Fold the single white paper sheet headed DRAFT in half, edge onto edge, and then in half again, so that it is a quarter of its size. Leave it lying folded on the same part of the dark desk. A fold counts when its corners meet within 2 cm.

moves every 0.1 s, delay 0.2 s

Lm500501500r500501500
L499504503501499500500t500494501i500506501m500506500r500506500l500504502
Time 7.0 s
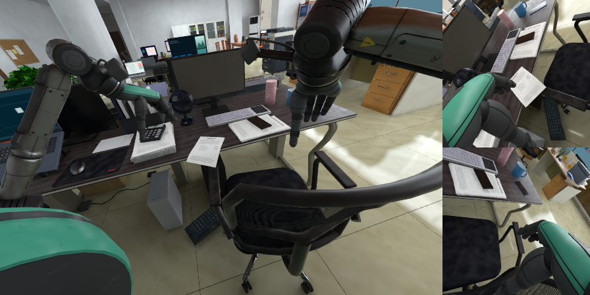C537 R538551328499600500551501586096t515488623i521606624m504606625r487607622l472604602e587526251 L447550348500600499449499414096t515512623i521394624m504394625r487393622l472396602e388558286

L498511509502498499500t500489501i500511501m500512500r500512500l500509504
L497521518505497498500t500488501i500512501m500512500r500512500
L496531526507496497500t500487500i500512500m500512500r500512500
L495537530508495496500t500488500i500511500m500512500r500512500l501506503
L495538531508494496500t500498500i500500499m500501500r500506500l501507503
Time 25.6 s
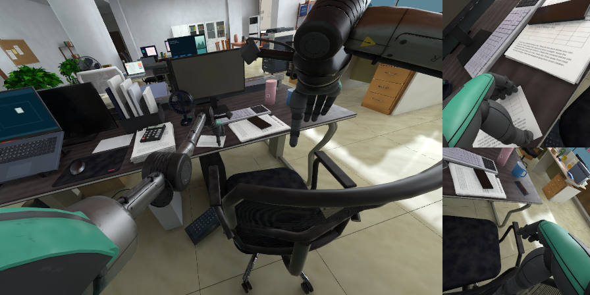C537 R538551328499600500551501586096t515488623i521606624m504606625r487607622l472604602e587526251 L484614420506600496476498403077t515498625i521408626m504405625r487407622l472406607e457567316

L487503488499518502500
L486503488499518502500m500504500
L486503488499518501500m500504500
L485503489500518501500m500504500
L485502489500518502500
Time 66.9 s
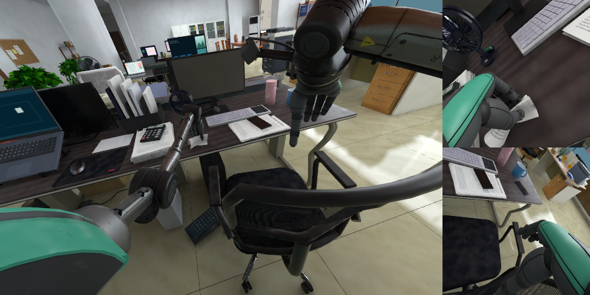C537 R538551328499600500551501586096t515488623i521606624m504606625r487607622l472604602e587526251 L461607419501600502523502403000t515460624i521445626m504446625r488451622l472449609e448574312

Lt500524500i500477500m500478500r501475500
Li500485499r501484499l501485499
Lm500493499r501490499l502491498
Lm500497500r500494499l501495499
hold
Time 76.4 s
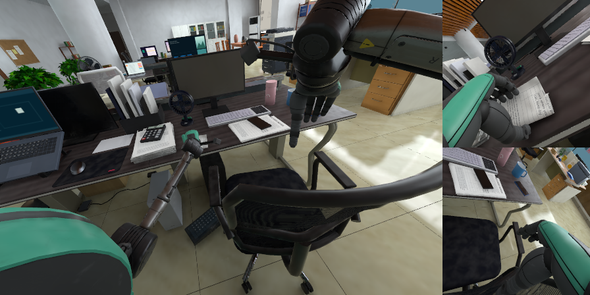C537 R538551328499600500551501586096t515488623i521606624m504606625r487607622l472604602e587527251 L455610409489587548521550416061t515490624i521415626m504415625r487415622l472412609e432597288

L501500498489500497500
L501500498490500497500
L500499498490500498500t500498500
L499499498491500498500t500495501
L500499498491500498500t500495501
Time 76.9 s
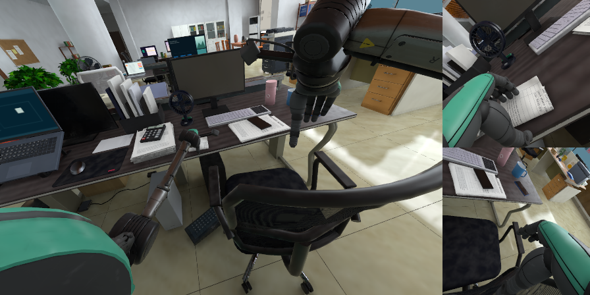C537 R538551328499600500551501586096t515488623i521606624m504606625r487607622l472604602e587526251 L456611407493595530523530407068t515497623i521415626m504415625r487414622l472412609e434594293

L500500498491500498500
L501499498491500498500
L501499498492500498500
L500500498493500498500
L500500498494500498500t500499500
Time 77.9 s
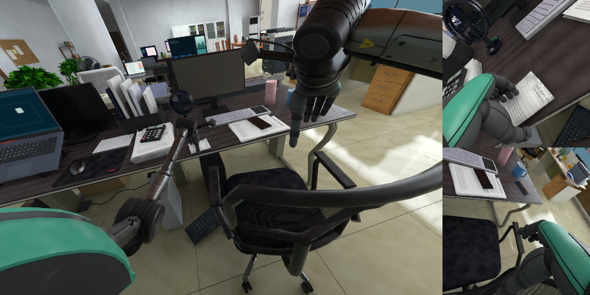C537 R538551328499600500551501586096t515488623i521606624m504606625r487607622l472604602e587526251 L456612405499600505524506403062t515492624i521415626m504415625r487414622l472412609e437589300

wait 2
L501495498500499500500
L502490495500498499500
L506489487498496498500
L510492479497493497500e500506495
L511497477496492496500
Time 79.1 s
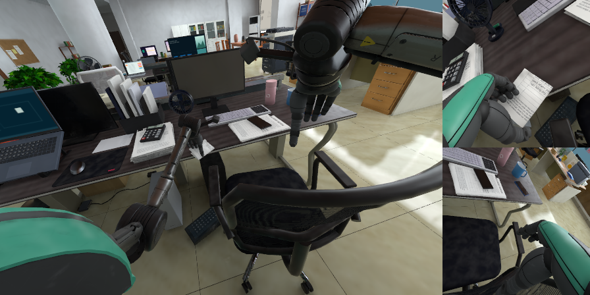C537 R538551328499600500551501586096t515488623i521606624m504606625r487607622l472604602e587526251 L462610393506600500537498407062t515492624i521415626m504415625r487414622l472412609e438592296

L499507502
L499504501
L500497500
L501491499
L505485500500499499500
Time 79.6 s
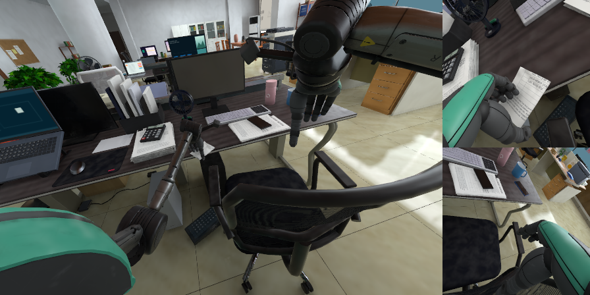C537 R538551328499600500551501586096t515488623i521606624m504606625r487607622l472604602e587526251 L461614394505600500537498407062t515492624i521415626m504415625r487414622l472412609e439593296

L510482502
L519487505500500500500
L525494508
L525501508
L521505507
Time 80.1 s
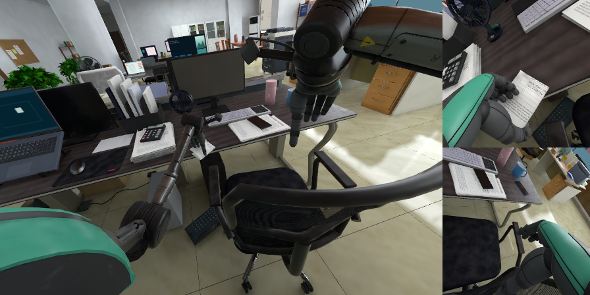C537 R538551328499600500551501586096t515488623i521606624m504606625r487607622l472604602e587526251 L467608395506600500537497407062t515492624i521415626m504415625r487414622l472412609e444590300

L512510505
L503512504
L499512503
L499510502
L499507501
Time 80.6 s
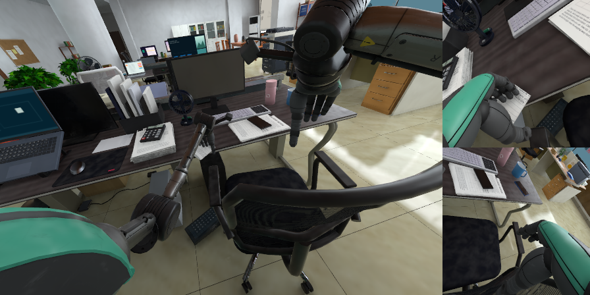C537 R538551328499600500551501586096t515488623i521606624m504606625r487607622l472604602e587526251 L474612399506600500537497407062t515492624i521415626m504415625r487414622l472412609e447589301

L500505501
hold
hold
hold
L501501502
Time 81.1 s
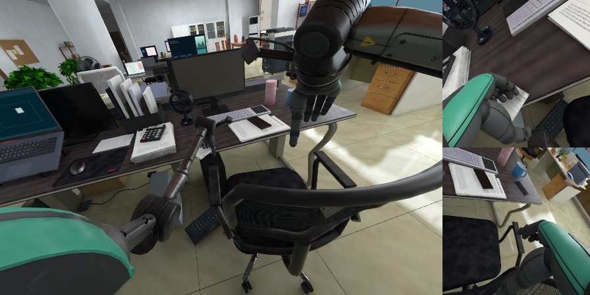C537 R538551328499600500551501586096t515488623i521606624m504606625r487607622l472604602e587526251 L474614400506600500537498407061t515492624i521415626m504416625r487414622l472412609e447589301

L503500505498501499500i501499499m499498501
L505499512496503498500
L507499517494505498500
L508499518495510499500m500498501
L507500516497515499500
L505500514499517499500i499500501m501497502
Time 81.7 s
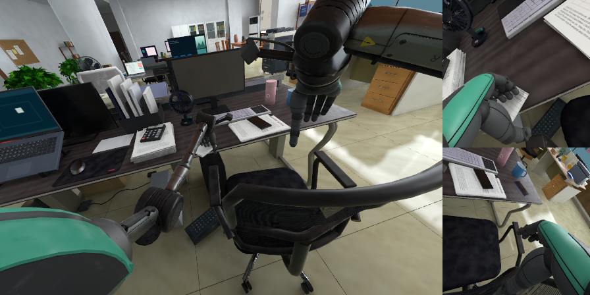C537 R538551328499600500551501586096t515488623i521606624m504606625r487607622l472604602e587526251 L476613405507600494532492406062t515492624i522414625m503416625r487414622l472412609e451582307

L504501512500518499500
L503501510500518499500
L502502508500517499500i500501500m501496501
L501502505500514500500m501496500
L500502502500510500500
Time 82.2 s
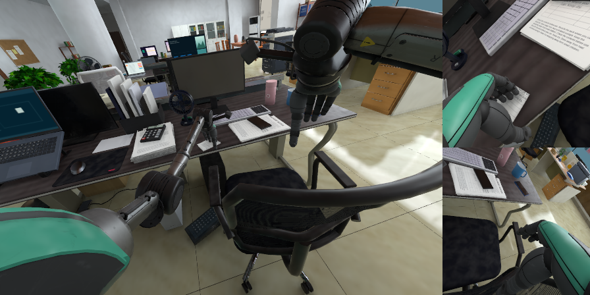C537 R538551328499600500551501586096t515488623i521606624m504606625r487607622l472604602e587526251 L479613411505599490501490400062t515492624i521414626m504416626r487414622l472412609e451576312

L500499500500506499500m500496500
L500495500
L500487500
L500479500
L499474500m500502500
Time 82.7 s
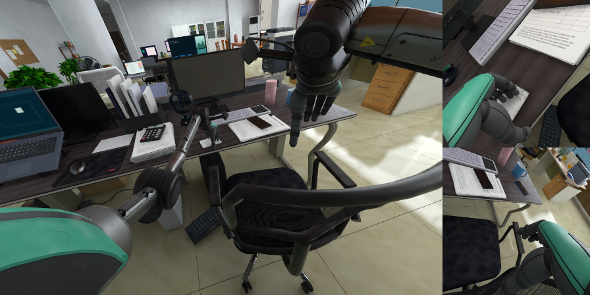C537 R538551328499600500551501586096t515488623i521606624m504606625r487607622l472604602e587526251 L479612412505599490488491401063t515492624i521415626m504412626r487414622l472412609e451574313

L499472500
L500476500
L500482499
L500491499
hold
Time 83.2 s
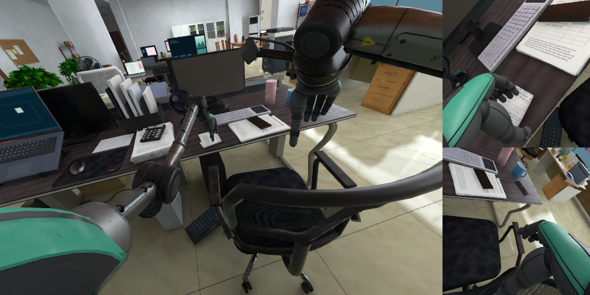C537 R538551328499600500551501586096t515488623i521606624m504606625r487607622l472604602e587526251 L479600412505599490489491401063t515492624i521415626m504414626r487414622l472412609e451571314

hold
hold
hold
L502500500500497500500
L504502499501493501500
L507503498502488501500
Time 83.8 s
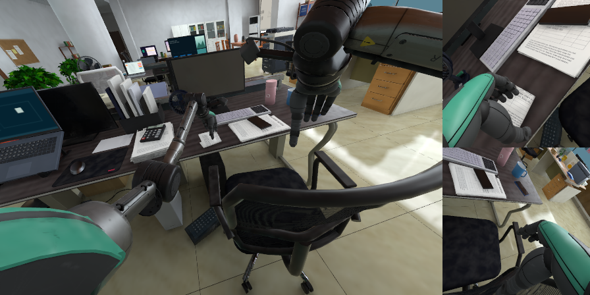C537 R538551328499600500551501586096t515488623i521606624m504606625r487607622l472604602e587526251 L479598412505599490492491401062t515492624i521415626m504414626r487414622l472412609e451570314

L509505497502484500500
L510505497502483500500
L510506497502483501500
L510505498502482501500
L511506498502482501500
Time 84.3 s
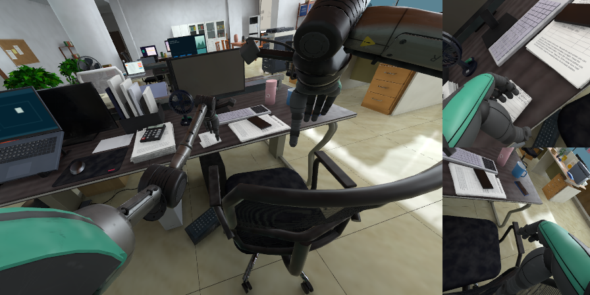C537 R538551328499600500551501586096t515488623i521606624m504606625r487607622l472604602e587526251 L483601411506600495517494402062t515492624i521415626m504414626r487414622l472412609e455574312

L510505498502483500500
L509507497501485500500
L507512497501488501500
L505517499501492501500
L502519500
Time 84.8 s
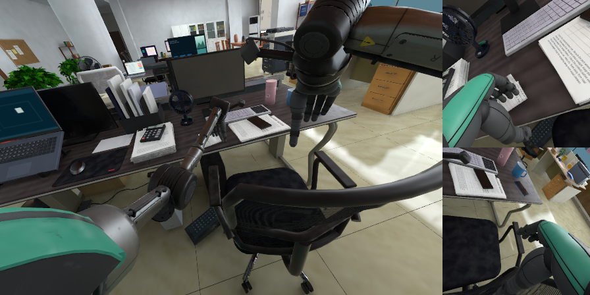C537 R538551328499600500551501586096t515488623i521606624m504606625r487607622l472604602e587526251 L488605410506600500545497411062t515492624i521415626m504414626r487414622l472412609e461574311

L500518501
L498515502
L498511502
L499507501m500501499
L500504500
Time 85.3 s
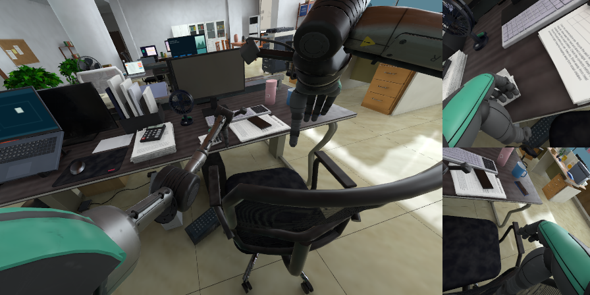C537 R538551328499600500551501586096t515488623i521606624m504606625r487607622l472604602e587526251 L488613411506600501547498412062t515492624i521415626m504414626r487414622l472412609e462574311

L500499499m499501500
L499493498
L495486495
L490483491
L482486487
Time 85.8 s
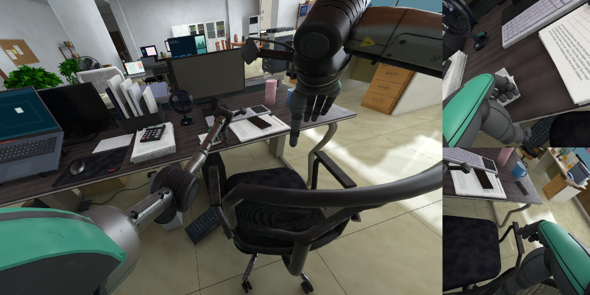C537 R538551328499600499551501586096t515488623i521606624m504606625r487607622l472604602e587526251 L488611410505600501547498412062t515492624i521415626m504415625r487414622l472412609e461575310

L475492485
L475500487
L482507490
L489511495
L495512500
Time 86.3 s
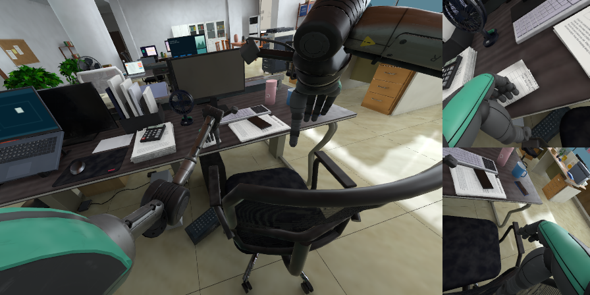C537 R538551328499600500551501586096t515488623i521606624m504606625r487607622l472604602e587526251 L477609404506600501547498412062t515492624i521415626m503415625r487414622l472412609e453583306

L497511502
L499509502
L499506501m501500500
L500504500
L500503500m501499500
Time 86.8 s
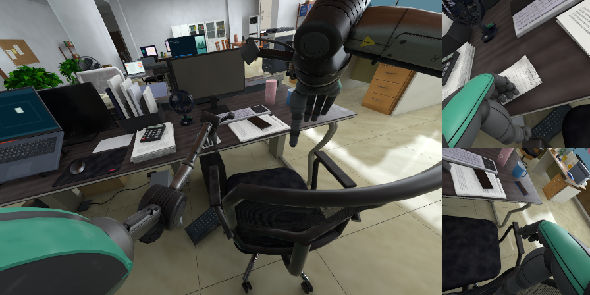C537 R538551328499600500551501586096t515488623i521606624m504606625r487607622l472604602e587526251 L476614404506600501547498412062t515492624i521415626m504415625r487414622l472412609e452585305

hold
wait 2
L500497500t500504500i500495500m500494501r500496500l500497500
L501491501t500505500i500493500m500492501r500495500l500496499
L501479506500500500500i500493499m500493500
L502471512501500501500i500498500m500499500
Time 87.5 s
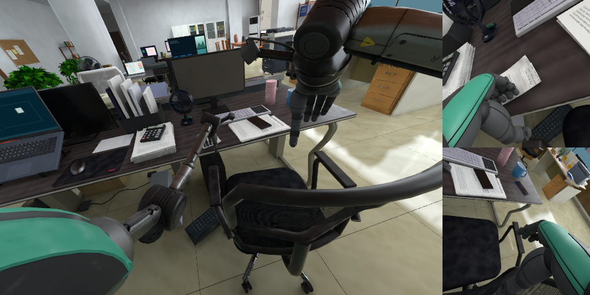C537 R538551328499600500551501586096t515488623i521606624m504606625r487607622l472604602e587526251 L476612405506600501547498412069t515495624i521411626m504410626r487411622l472409609e452584306

L501470521501500502500i500501500l500499500
L500475529m500502500
L498483529
L497491522
L498497512
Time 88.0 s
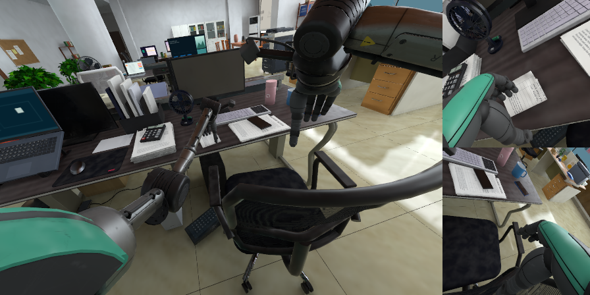C537 R538551328499600500551501586096t515488623i521606624m504606625r487607622l472604602e587526251 L476600415504600501547499412072t515497624i521409625m504409626r487410622l472408608e457569315

hold
hold
hold
hold
hold
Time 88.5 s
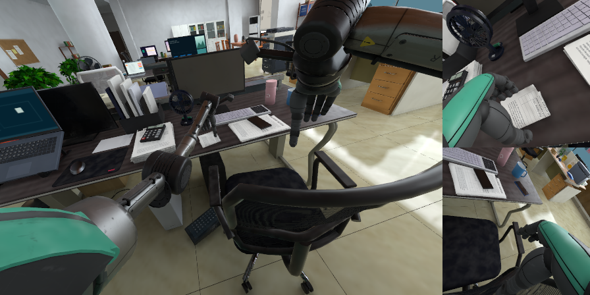C537 R538551328499600500551501586096t515488623i521606624m504606625r487607622l472604602e587526251 L475599419504600501547500412072t515497624i521410625m504410626r487410622l472408608e458565316

hold
L499505501501501501500
L497512503501503501500
L496519504501504500500
L496523505502504499500
L497523505
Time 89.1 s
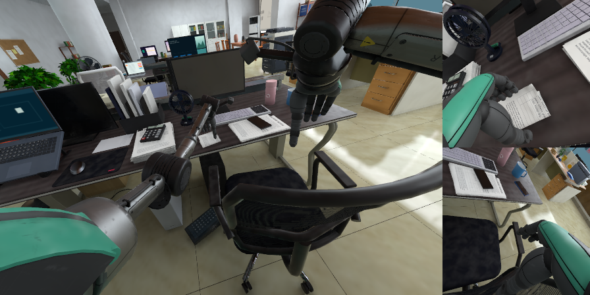C537 R538551328499600500551501586096t515488623i521606624m504606625r487607622l472604602e587526251 L474604420503600502544501410072t515497624i521410625m504410626r487410622l472408608e458567316

L498520504
L500514502
L500511501
L500508500
L500505500
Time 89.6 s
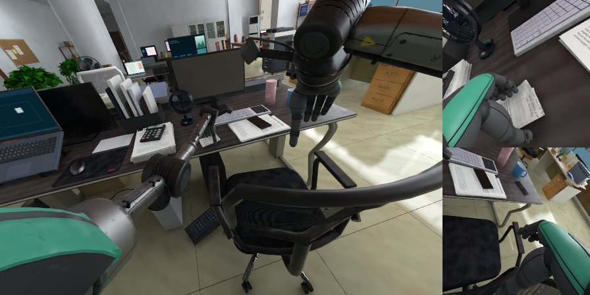C537 R538551328499600500551501586096t515488623i521606624m504606625r487607622l472604602e587526251 L473614422504600504542502409072t515497624i521410625m504410626r487410622l472408608e458567315

hold
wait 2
Li500507500m500507500r500507500
Li501510500m499507501r499510500
Li502504501m498504502r497506501
Li502504501m499504502r497505502
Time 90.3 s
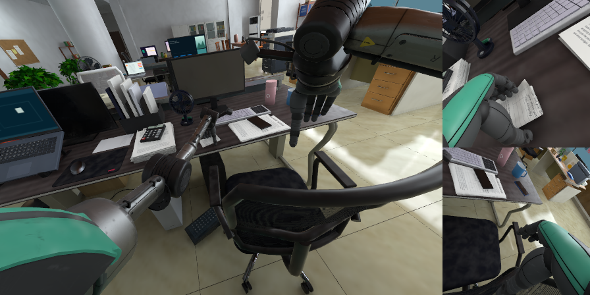C537 R538551328499600500551501586096t515488623i521606624m504606625r487607622l472604602e587526251 L473614422504600504542502409069t515497624i521413625m504412625r487413622l472408608e458567316

L499503499499500500500i501504501m499504502r499504502
Li500504501m500504502r500506501
Li500504501m500505502r501507500
Li500504501m500506501r501508500
Li500504501m500507501r501507500
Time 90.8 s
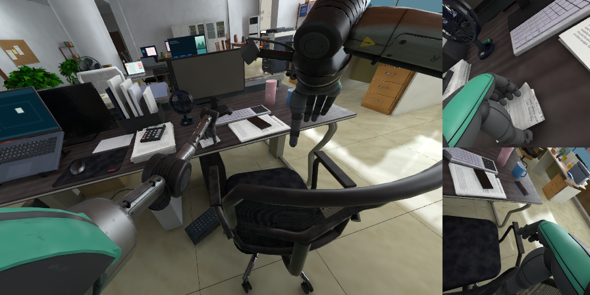C537 R538551328499600500551501586096t515488623i521606624m504606625r487607622l472604602e587526251 L473614423503600505542503409064t515497624i523420627m503416628r485422624l471408608e458567316

Li499505500m500507500r500507499
Li499506500m500507500r500508499
Li499507500m500508500r501507499
Li500506500r501507499
Li500508499m500507500r501507499
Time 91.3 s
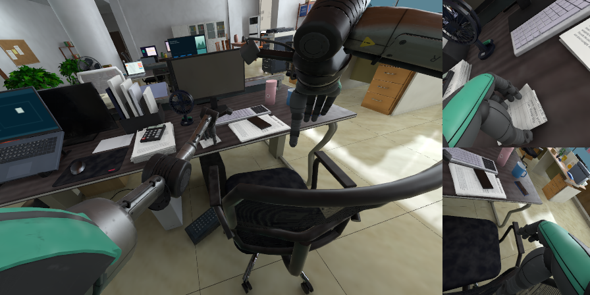C537 R538551328499600500551501586096t515488623i521606624m504606625r487607622l472604602e587526252 L473613423503600505542503409058t515497624i522428628m503421628r486434623l471408608e458567316

Li499508499m500507500r501507499
Li499508499m500507500
Li499507498m500507499
Li500506498m500507499
Lm501507499
